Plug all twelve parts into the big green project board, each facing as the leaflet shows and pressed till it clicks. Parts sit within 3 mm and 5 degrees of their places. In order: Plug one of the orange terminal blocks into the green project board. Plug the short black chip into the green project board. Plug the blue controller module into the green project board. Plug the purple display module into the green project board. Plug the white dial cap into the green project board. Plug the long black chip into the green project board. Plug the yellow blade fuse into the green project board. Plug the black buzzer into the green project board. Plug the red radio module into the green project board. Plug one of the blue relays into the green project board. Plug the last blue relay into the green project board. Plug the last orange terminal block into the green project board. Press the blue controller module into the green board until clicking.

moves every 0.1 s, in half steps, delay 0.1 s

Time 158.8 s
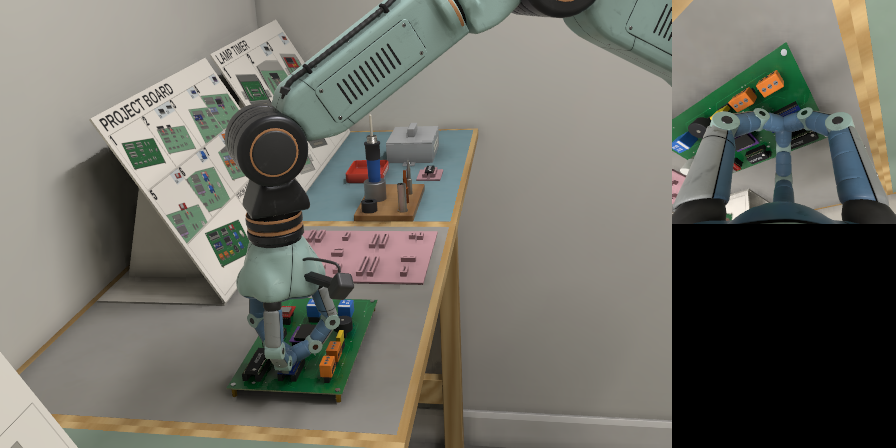C521 R479621459500600500405500469000t500493632i505502633m495502633e554523483

R500500500
hold
Rt500512490i482490483m518490483
Rt500506494i489494489m511494489
R500498500t500493500i503502497m497503497
R501492502t500486501i513508499m486509499
R501484502t500485503i514509501m486509501
R501476502t500490501i511507502
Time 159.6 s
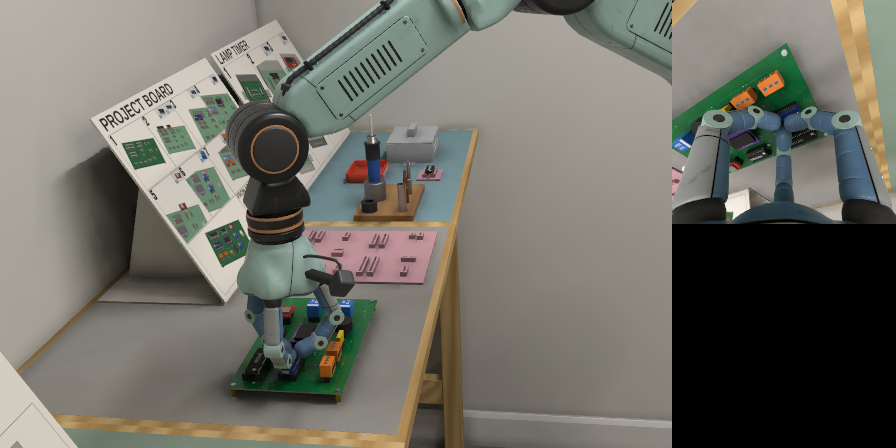C521 R479620459500600500405500469012t500484632i511506631m489507631e554522483

R502470499
R510462499i502501500
R517458501
R515472502
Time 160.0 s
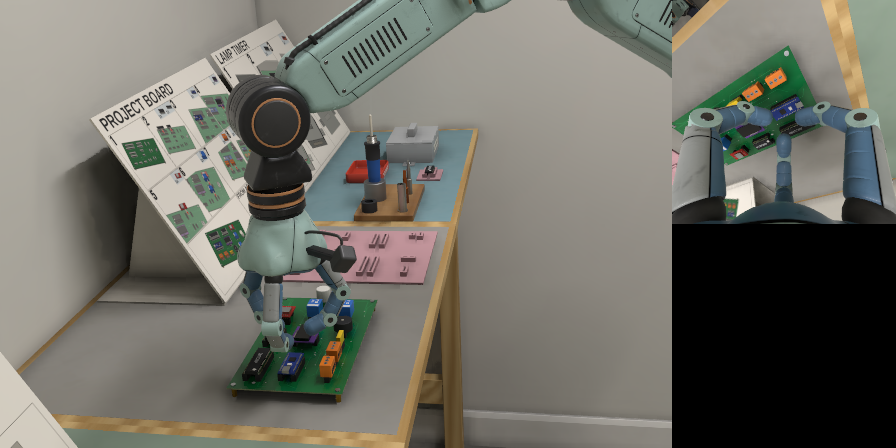C521 R481611459500600500405500469029t500477633i519511633m481511633e558517484

hold
hold
hold
R522476504t500495500i505503500m495503500
